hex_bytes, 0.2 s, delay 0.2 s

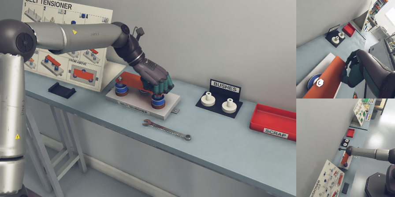R -8 686 849, 0 100 0, 92 0 -39, 9, tips 18 30 107, 18 64 108, 6 43 74, -10 40 66, -21 39 59. Base. Camera 1641, -4 64 77, 100 6 0

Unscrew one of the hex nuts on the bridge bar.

8017FF7F47FF7FC764FEC80080080080D7D5803800800800800800800800800800800800800
